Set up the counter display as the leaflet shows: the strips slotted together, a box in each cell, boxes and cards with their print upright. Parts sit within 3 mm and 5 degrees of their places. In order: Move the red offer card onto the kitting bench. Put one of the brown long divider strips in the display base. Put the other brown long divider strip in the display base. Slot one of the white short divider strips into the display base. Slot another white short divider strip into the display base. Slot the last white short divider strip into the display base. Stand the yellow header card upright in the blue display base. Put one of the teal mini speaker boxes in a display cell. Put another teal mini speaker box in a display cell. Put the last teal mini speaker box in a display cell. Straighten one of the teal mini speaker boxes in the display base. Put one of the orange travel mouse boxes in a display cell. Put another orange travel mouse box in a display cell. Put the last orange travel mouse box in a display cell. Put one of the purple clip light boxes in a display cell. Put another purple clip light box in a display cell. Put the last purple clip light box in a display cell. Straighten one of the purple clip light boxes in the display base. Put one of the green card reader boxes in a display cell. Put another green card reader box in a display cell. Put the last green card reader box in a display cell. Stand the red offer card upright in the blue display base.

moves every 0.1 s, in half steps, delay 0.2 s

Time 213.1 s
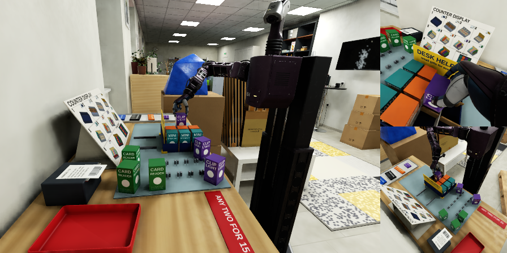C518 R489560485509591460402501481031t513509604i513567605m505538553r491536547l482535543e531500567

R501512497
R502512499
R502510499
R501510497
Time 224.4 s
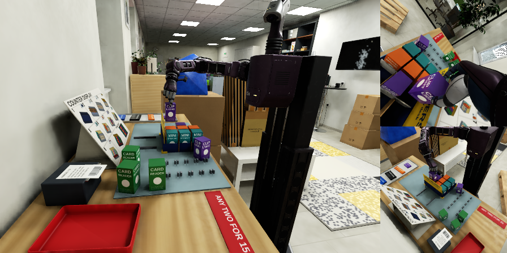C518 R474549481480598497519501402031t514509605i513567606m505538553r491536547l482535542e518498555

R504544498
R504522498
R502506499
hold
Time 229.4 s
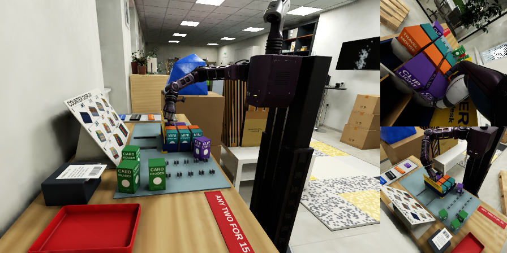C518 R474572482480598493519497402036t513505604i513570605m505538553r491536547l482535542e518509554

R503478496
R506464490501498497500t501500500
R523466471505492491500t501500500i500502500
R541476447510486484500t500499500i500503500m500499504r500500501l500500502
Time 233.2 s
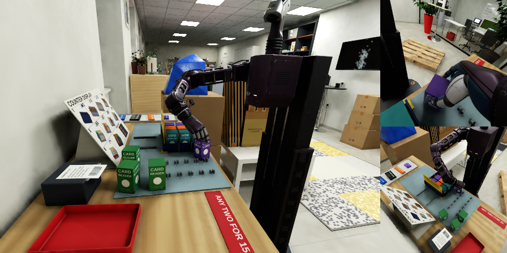C518 R515573434533591524559500419033t513508604i513570605m505536563r491534556l482533550e500515502

Rt502513499i501486499m500500497r500500497l501500498
Rt501515498i501485498
Rt501517498i501484498m500500497l501500498
Rr500500498l501500498
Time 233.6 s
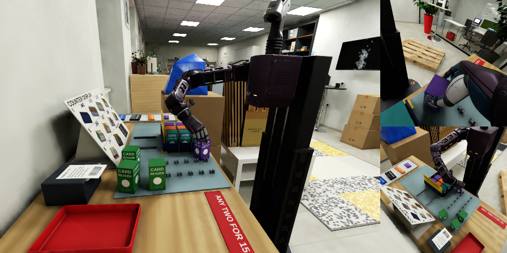C518 R515573434533591524559500419030t513509604i513568606m505536559r492534553l483533548e500515502

Rm500500497r500500498
Rr500500498l500500498
hold
R504486498m500500498r500500498l500500498
R504464498e495470504
R502434499
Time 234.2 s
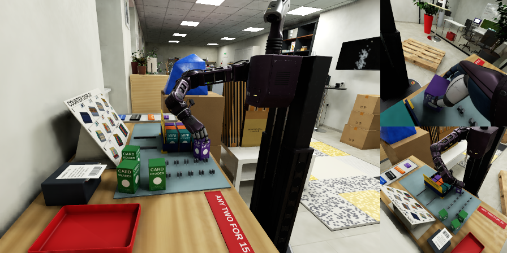C518 R515572434533591524559500419030t513509604i512568606m505536556r492534550l482533545e500515502

R502410499t500516498m500501498r500501498l500501499
R502400508500502500500
R497400521500504500500
R492424551500512500500e504448563
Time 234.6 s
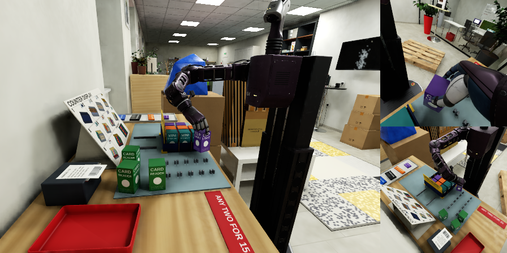C518 R515558434533591524559500419031t513509604i512568606m505537554r492534548l482533544e499505505

R485458583502520499500
R480480605502524499500
R478488609502526499500
R479488606502526499500e542492613
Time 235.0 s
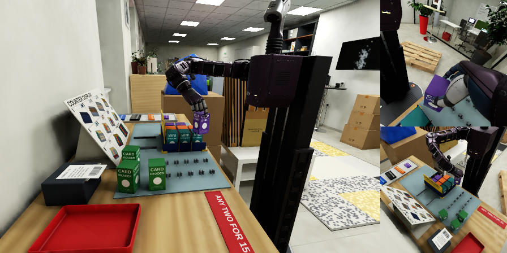C518 R511545451535591520548501412031t512509604i512568606m505538553r492534548l482534544e502498524

R479486606502526499500e549490605
R480486605503526501500e557492599
R480488605503524501500e558500587
R484504586502520499500e547508564
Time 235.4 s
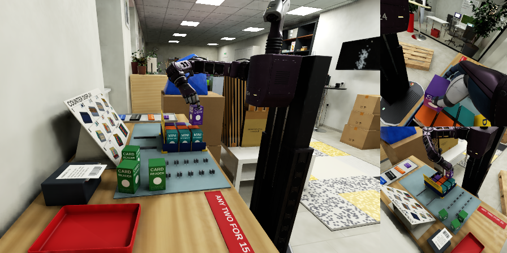C518 R507542471538591514532501405031t512509604i512568606m505538553r492534548l482534544e512496547

R488530557502514499500e534512541
R494554528e512520514
R497562508502502499500e501522502
R499558498e495520498
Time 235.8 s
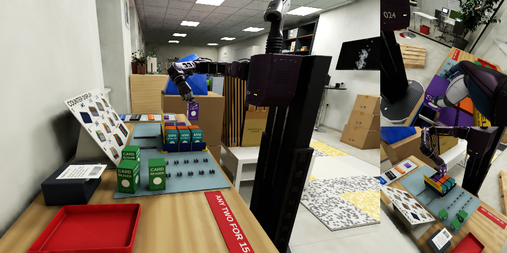C518 R504546487540591509519501402031t512509604i512568606m505538553r492534548l482534544e519499556

R503550496
R502530499501500502500
R502512499
hold
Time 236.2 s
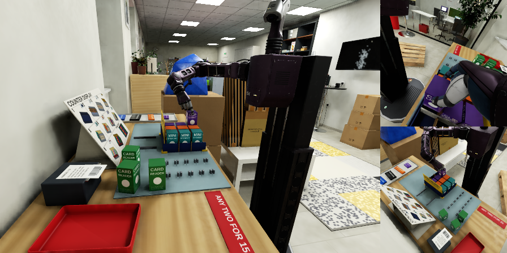C518 R503557487541591509519502402031t512509604i512568606m505538553r492534548l482534544e518503556

hold
hold
R504500498499500498500
R504502498496500497500
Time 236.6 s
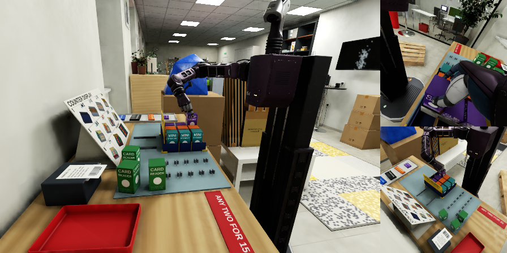C518 R503558487540591510519502402031t512509604i512568606m505538553r492534548l482534544e518503556

R502506499
R502508499
R502510499
R502510499
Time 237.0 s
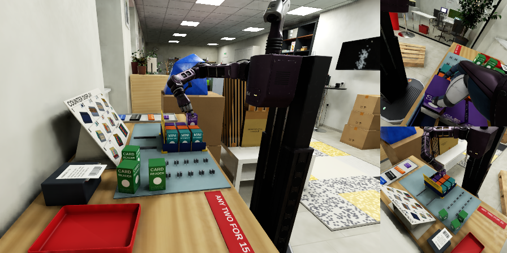C518 R503559487541591508519500402031t512509604i512568606m505538553r492534548l482534544e519504556

R502510499
R502510499499500498500
R502512499
R502510499498500501500
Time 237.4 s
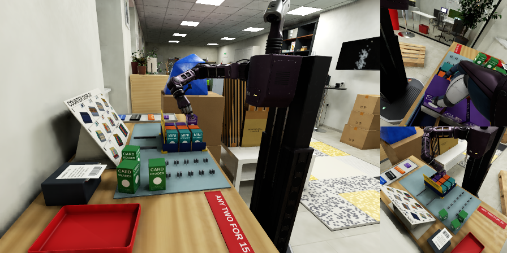C518 R503562488542591508519500402031t512509604i512568606m505538553r492534548l482534544e518505555

R502510499498500501500
R502510499497500499500
R502510499497500499500
R500510500
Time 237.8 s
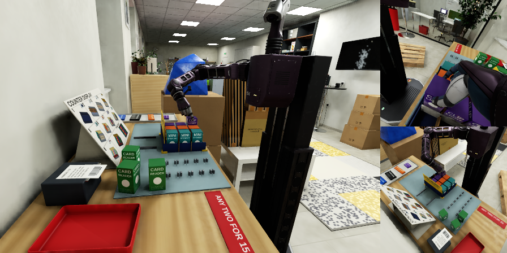C518 R503564488542590507519498402031t512509604i512568606m505538553r492534548l482534544e519507555

R501510502498500501500
R503512501
R502512499497500499500
R502510499
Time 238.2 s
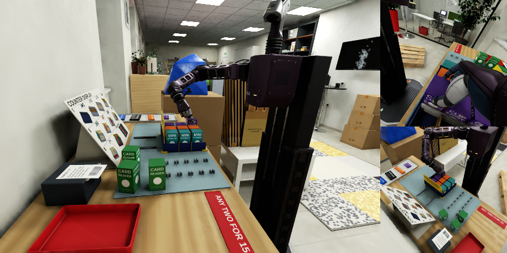C518 R503566488542590505519497402031t512509604i512568606m505538553r492534548l482534544e519508556

R502510499
R502510499
R501510497
R501510497
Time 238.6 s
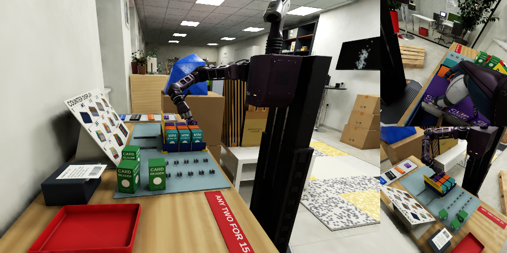C518 R503569488543590504519495402031t512509604i512568606m505538553r492534548l482534544e519510555

R502510499
R502508499
hold
Rt502516498r500501499l500501499
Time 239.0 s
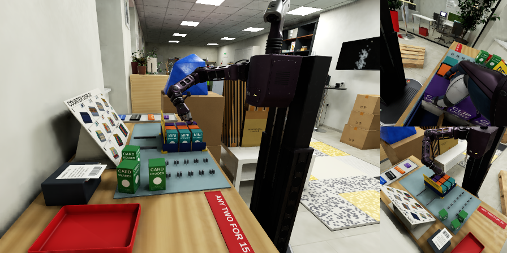C518 R503572488543590504519495402031t512509604i512568606m505538553r492534548l482534544e518511555

hold
Rt502515498i502486498
Rt500507500i500494500
R502498499t499499500i500501500r500499501l500499501
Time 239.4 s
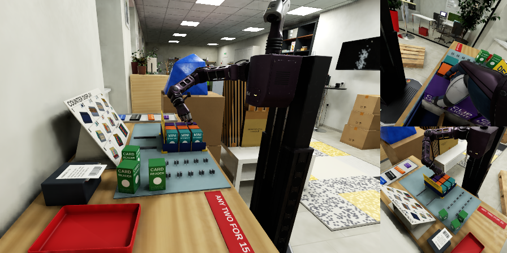C518 R503572488543590504519496402031t513509604i512568606m505538553r492535547l482535543e518511555

Rt499498500i499502500
Ri500501500
hold
hold
Rt500502500m500499509r500500507l501499506
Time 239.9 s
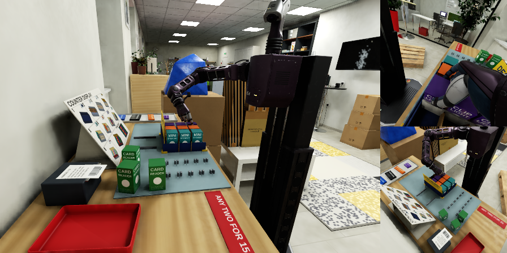C518 R503572488543590504519495402034t512507605i512571606m505538553r492534548l482534544e519511555

R502498499t501508500i501494500m500499508
R502482499t501514499i501488499m500500503r500501502l500500502
R503462496t501514499i501486499m500500497r500500498l500500498
R503454496t501511499i501489499m500500497e504476507
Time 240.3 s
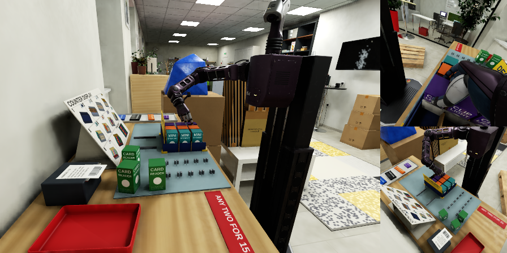C518 R503570488543590504519495402031t513510605i513570606m505536560r492534554l482533549e519510555

R503456496t500508499i500492499m500500497r500500498l501501498e504474507
R502470499t500505500i500495500r500500498l501501498
R502486499t500504500i500496500
Rt500503500i501497500r499501499
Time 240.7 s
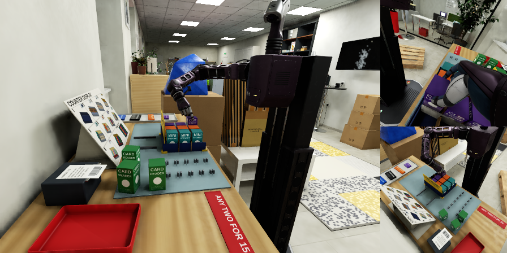C518 R503562488542590504519496402031t513509605i512570605m505537556r492534551l483534545e519506556

Rt500503500i501498500m500500501r499501501l500500501
Rt500502500m500500502l500500502
Ri500498500m500500503r500500502 B500503499
Rt500501500i500499500m500500503r500499502l500499502 B499512495
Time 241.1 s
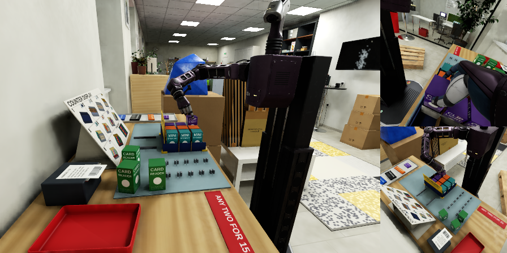C518 R503562488543590504519496402032t512509605i513570606m505537557r491535551l482534546e519506556

Rr500499502 B497523491
Rt500502500i500498500 B496533487
Rt500505500i500495500 B495542483
Rt500499500i500501500m500500503r500500502l500500501 B495551479
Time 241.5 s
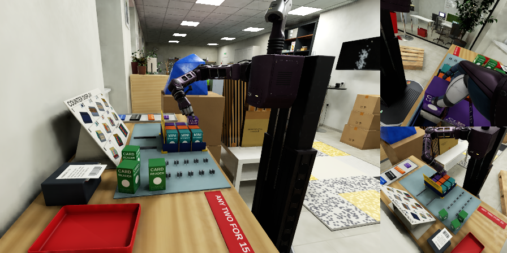C518 R507562481543590503516496401031t512510605i513569606m505537559r491534553l482533548e524506550

B494558477
Rr500500502l500500501 B494563475
Rl500500501 B493567473
B493568473
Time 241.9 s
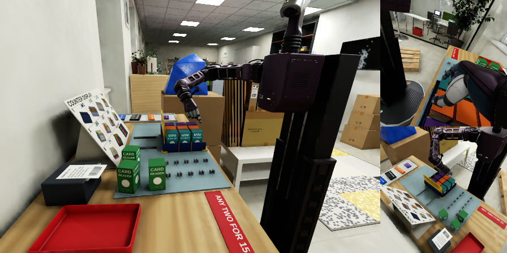C518 R514562466543590500510495401032t512509605i513570606m505536562r492534555l482533549e536506532

B494568473
Rl501500501 B494566473
B494563475
B494557477
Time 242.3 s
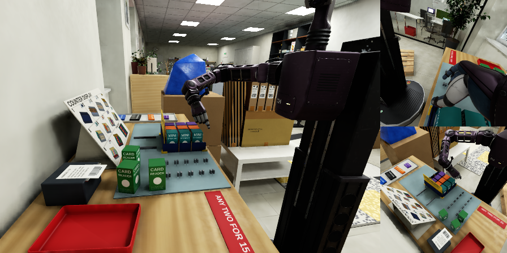C518 R523562445543590497502496400032t512508605i513570606m505537562r492534555l482533550e550506509

B495550480
B495542483
B496532487
B498522491
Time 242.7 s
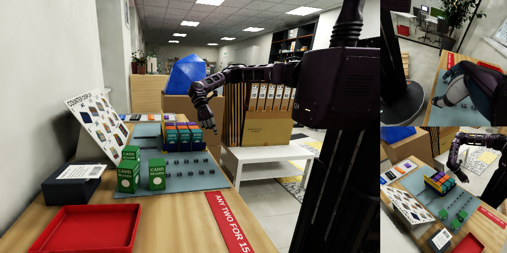C518 R528562428542590494496496400033t512508605i513570606m505537562r492534556l482533550e559506491

B499512495
hold
hold
hold
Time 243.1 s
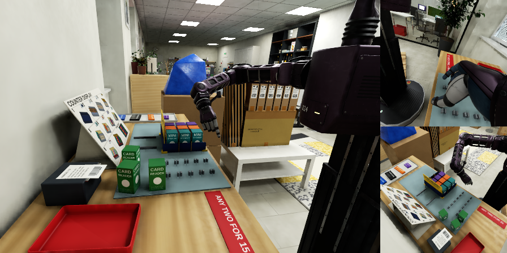C518 R529562424542590494494496400033t512508605i513570606m505537562r492534556l482533550e562506486

hold
hold
R496486493501502502500
R491478491504506503500t500499500i500501500
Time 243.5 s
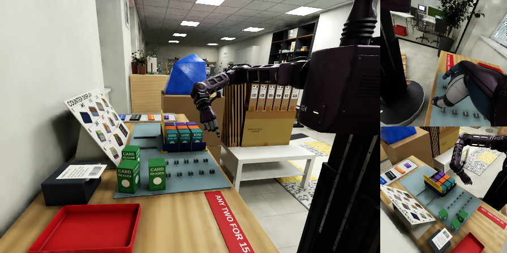C518 R529562424542590494494496400033t512508605i513570606m505537562r492534556l482533550e561506486

R480484481508516507500
R469498468512524512500t500498500i500501500
R461504461514528515500
R458506460515530517500i500501500
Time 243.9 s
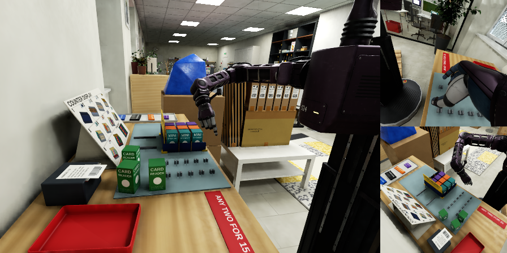C518 R525559421537593494484500401034t512507605i513571606m505537562r492534556l482533550e560503486

R458506460515530517500
R458506460515530517500t500499500i500502500
R458506460515530517500i500501500e469470473
R457506459515530517500t501498500i500501500
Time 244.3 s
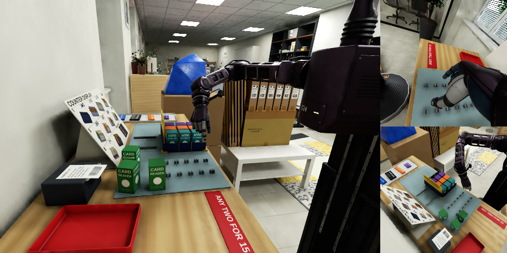C518 R515561413525597498463508408035t512506605i513572606m505537562r492534556l482533550e555500482

R459506458517530516500
R460506459517528516500i500501500
R458506460515528517500t500499500
R458506460515530517500i500502500
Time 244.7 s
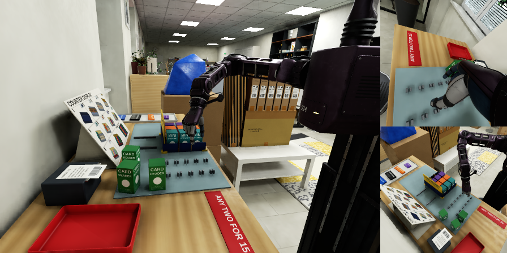C518 R506562405514599506443513419038t513505605i513573606m505537562r492534556l482533550e547493473

R458506460515530517500
R458506460515530517500t500499500
R457506459515530517500
R457506459516530519500t500498500i500501500
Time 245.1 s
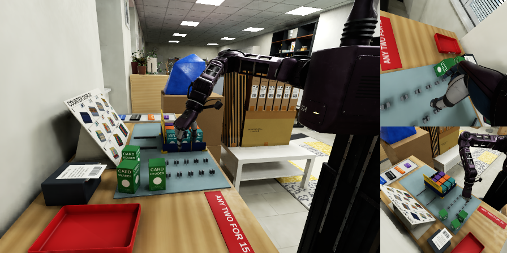C518 R495564396504599515424513437040t513504605i513575606m505537562r492534556l482533550e539491462

R458508460518530518500
R458508460517532516500i500501500e467504418
R457508459515532517500i500501500
R458508460515530517500t500499500i500501500
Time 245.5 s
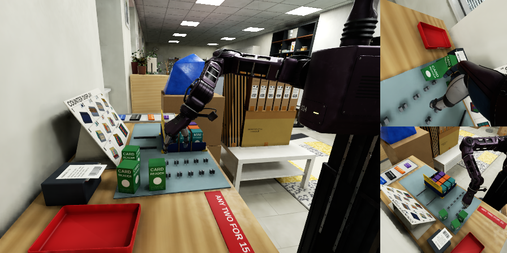C518 R486565389497597525412509454042t513502605i513576606m505537562r492534556l482533550e531493446

R461508461516528514500
R463506465516526514500
R473506473512520512500
R485504483506514508500
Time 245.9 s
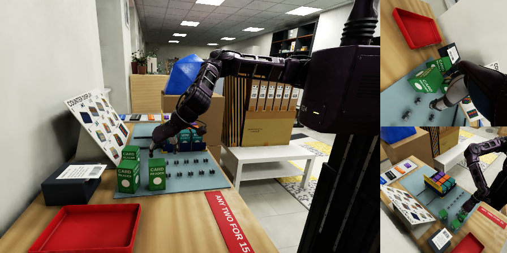C518 R477567381493593536404503474043t513501605i513577606m505537562r492534556l482533550e527496429

R494502492
R499500498501502502500
hold
hold
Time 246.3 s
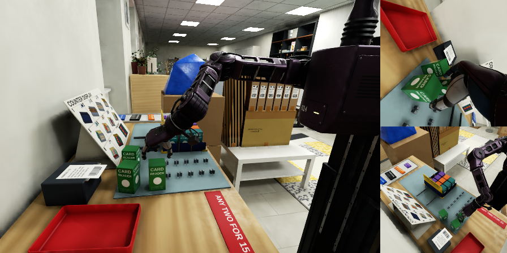C518 R475567379492592539402500480043t513501605i513577606m505537562r492534556l482533550e527498424

R510498515500492500500
R515498535500484500500
R519498562500476500500t500505500i500496500m500500499r500500499l500500499
R523498578500468500500t500499500i500501500m499500500r501500500l500500499e519478598
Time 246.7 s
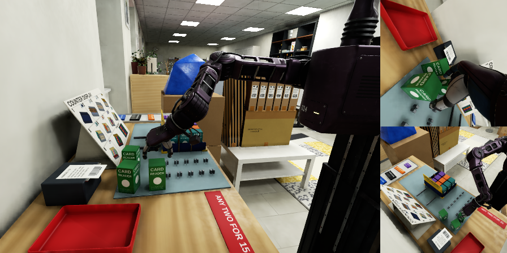C518 R476567382490591539403500474043t513501605i513577606m505537562r492534556l482533550e527497429

R526498585500464500500t500504500i500496500m500500499r500500499e528472602
R529498586500464500500t500499500i500500499m500500501r500500501l500500501
R529498586500464500500t500505500i500495500m500500499r500500499l500501500
R527496587500462500500t500499500i500502500m500500501r500500501l500500501e560504613
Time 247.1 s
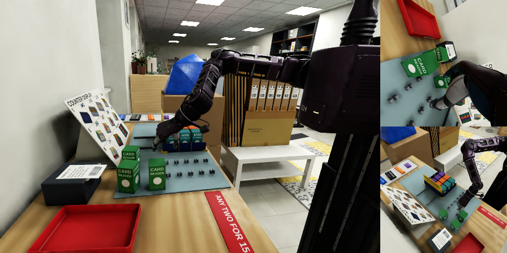C518 R480567400480591535413500451039t513504605i513574605m505537562r492534555l482533550e533492450

R528498589502462499500e566518608
R528498589502464499500t500498500e574516600
R527498587500464500500e578512586
R526500585499464498500t500499500e579510575
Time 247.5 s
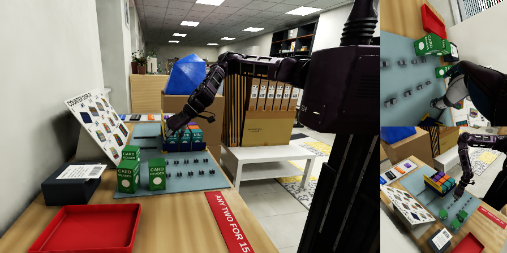C518 R486567419471591529429500429040t513503605i513575605m505536563r492534556l482533550e546494473

R525498583499464498500t500504500i500495500m500500499r500500499l500500499e570498557
R523498578500466500500t500501500i500499500e558486541
R519498571503470501500t500504500i500496500e549492532
R517498565503474501500t500499500i500502500e548510530
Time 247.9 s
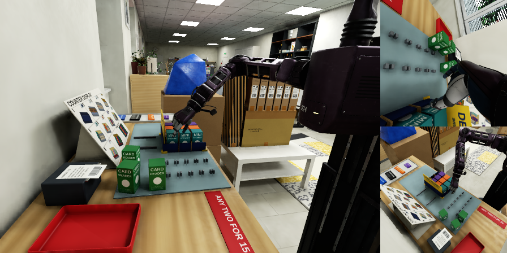C518 R491567437465592520450500413037t513505605i513573606m505537562r492534555l482533550e561494486

R517500563502474499500i500501500m500500501e551534531
R521500570500468500500t500499500
R525498579500464500500
R526496585500462500500t500503500i500496500m500500499
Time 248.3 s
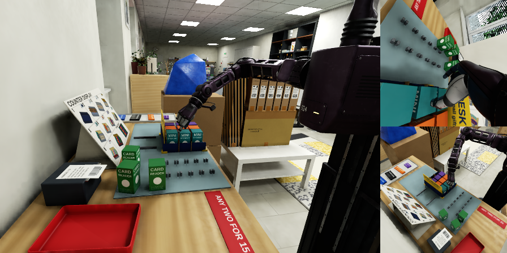C518 R495567454461591512471500404038t513505605i513574606m505536563r492534555l482533550e572500492

R526496585500462500500t500500499i500499500m500500499
R524498586500462500500t500502500i500497500
R524498586500462500500t499500500i500501500
R524498584502462499500m500500501e481504494
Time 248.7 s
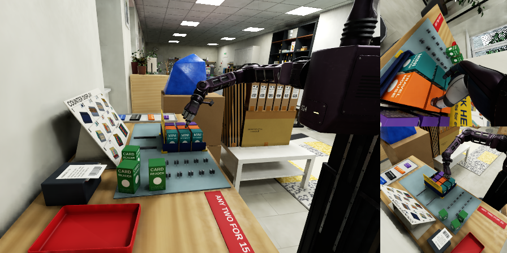C518 R499566470460591502495499400035t513506604i513571606m505537562r492534555l482533550e578505495

R520500577503466501500e472504489
R515498557503474501500e472504489
R512500539502482499500
R507500519502490499500
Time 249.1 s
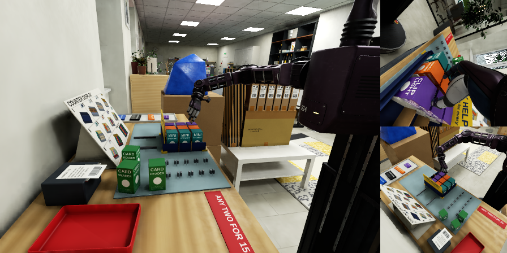C518 R504566487459591491520499402036t512506605i513572606m505536563r492534555l482533550e574506493

R503500505502496499500
hold
hold
hold
